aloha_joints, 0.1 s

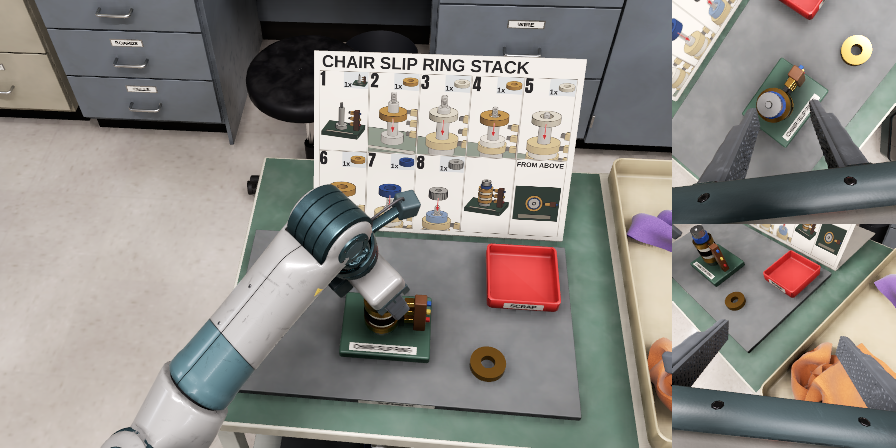R joints 59 23 -43 113 -115 82 25, 637 28 191, 35 66 -67, 75 -62 -23, 128. L joints 51 60 -26 108 -106 102 -3, 616 436 161, 35 -12 -93, -56 -82 -10, 60. Torso joints 689. Camera 72 284 1013, 58 23 -78, 31 -95 -5
[0.898, 1.039, -0.446, 1.883, -1.858, 1.778, -0.053, 0.47, 1.034, 0.400, -0.749, 1.972, -2.009, 1.427, 0.433, 1.00, 0.689]

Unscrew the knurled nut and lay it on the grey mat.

[1.122, 0.986, -0.665, 1.700, -1.809, 1.896, -0.244, 0.44, 1.033, 0.401, -0.748, 1.972, -2.008, 1.426, 0.432, 1.00, 0.690]
